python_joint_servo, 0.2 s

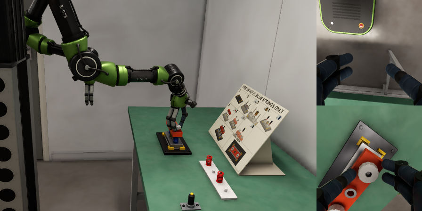R joints -14 13 76 19 -57 146, 573 -70 910, -4 -5 -100, -74 -67 6, 38, tips 0 -28 146, 12 27 147, -12 26 146. L joints -22 -42 124 -35 -96 -68, 183 241 922, 0 -5 -100, 1 100 -5, 50, tips 0 34 145, 12 -33 147, -12 -33 147. Torso joints 798. Base. Camera 295 -1201 1366, 16 94 -30, 99 -14 7
right.servo_j([-0.247, 0.226, 1.323, 0.334, -0.990, 2.541])
right.gripper.move(0.038)
right.move_thumb(0.000, -0.028, 0.146)
right.move_index(0.012, 0.027, 0.147)
right.move_middle(-0.012, 0.026, 0.146)
left.servo_j([-0.377, -0.736, 2.158, -0.604, -1.668, -1.185])
left.gripper.move(0.050)
left.move_thumb(0.000, 0.034, 0.145)
left.move_index(0.012, -0.033, 0.147)
left.move_middle(-0.012, -0.033, 0.147)
torso.move(0.798)
base.move(0.000, 0.000, 0.000)

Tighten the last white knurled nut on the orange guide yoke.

right.servo_j([-0.194, 0.298, 1.226, 0.604, -1.269, 1.907])
right.gripper.move(0.039)
left.servo_j([-0.376, -0.736, 2.158, -0.604, -1.667, -1.185])
left.move_middle(-0.012, -0.032, 0.147)
